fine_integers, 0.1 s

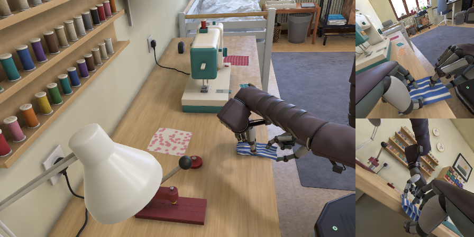R 538 34 0, 79 -10 -60, 60 -7 80, 27, tips 15 12 139, 15 73 141, 6 35 80, -9 32 70, -22 32 63. L 608 29 16, -28 -2 -96, 0 100 -2, 10, tips 15 -23 140, 15 -61 141, 7 -35 80, -9 -32 70, -22 -32 63. Camera 677 841 674, 20 -81 -55, -98 -19 -8
53849,3367,14,17438,15529,7709,2736,1490,1160,13950,1525,7265,14070,646,3527,7970,-875,3247,7042,-2212,3162,6264,60787,2925,1599,-51,-28616,324,1034,1530,-2267,13987,1550,-6106,14094,665,-3495,7972,-878,-3218,6981,-2231,-3180,6293

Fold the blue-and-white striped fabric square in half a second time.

55450,3136,176,17440,15533,7695,2370,1490,1510,13950,1524,6965,14020,644,3528,7981,-877,3246,7052,-2266,3202,6201,60767,2925,1325,-59,-28616,379,1027,1230,-2268,13887,1548,-6096,14095,658,-3503,7924,-876,-3217,6990,-2229,-3180,6302
